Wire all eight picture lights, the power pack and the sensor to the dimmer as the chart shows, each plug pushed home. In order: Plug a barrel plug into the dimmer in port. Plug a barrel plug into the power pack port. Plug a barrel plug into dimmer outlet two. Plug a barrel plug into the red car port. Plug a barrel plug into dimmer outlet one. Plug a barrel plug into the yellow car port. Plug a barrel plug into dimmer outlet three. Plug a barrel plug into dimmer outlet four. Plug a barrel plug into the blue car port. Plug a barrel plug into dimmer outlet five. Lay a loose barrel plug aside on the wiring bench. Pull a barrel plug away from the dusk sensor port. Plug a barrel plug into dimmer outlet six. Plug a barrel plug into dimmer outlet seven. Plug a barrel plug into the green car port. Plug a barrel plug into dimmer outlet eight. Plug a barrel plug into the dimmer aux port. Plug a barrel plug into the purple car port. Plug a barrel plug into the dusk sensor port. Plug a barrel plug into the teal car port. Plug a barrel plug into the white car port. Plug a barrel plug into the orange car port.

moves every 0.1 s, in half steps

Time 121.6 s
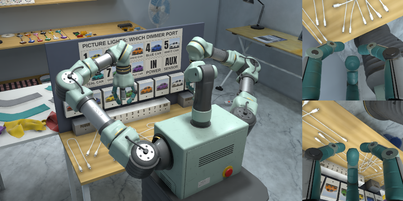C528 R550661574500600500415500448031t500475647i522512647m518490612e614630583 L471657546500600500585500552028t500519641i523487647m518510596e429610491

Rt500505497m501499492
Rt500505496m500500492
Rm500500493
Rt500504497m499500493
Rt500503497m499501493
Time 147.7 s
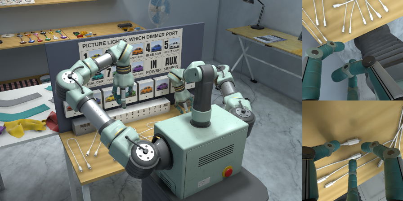C528 R552716631534594498585469457043t500464646i523514646m477513647e586642590 L471657546500600500585500552038t500472602i523487647m477487646e429610491

R499496496486460489500
R499496496489462487500
R499498494489462487500
R499498494491462486500
R499498494491462486500
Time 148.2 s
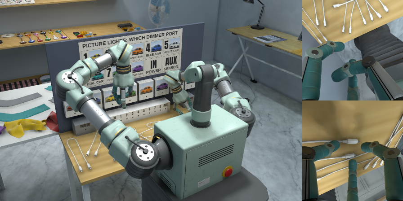C528 R552716630543590501590457488043t500464646i523514646m477513647e580640589 L471657546500600500585500552038t500472602i523487647m477487646e429610491

R499498494491462486500
R501498494493466486500
R499498496494470488500
R501498496498476491500
R499498496497484493500
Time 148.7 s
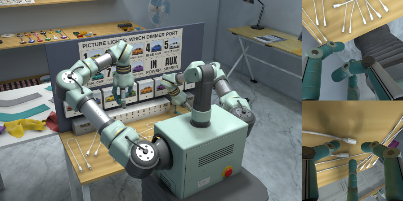C528 R552717630551586509585448513043t500464646i523514646m477513647e577639589 L471657546500600500585500552038t500472602i523487647m477487646e429610491

R501496496499490496500
hold
hold
hold
Rt500510500
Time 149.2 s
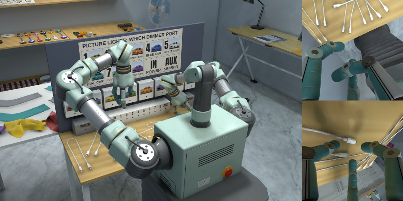C528 R552716630552585511583447517043t500464646i523514646m477513647e577638589 L471657546500600500585500552038t500472602i523487647m477487646e429610491

Rt500514503
Rt500524494
Rt500531484
Rt500532478
Rt500526480
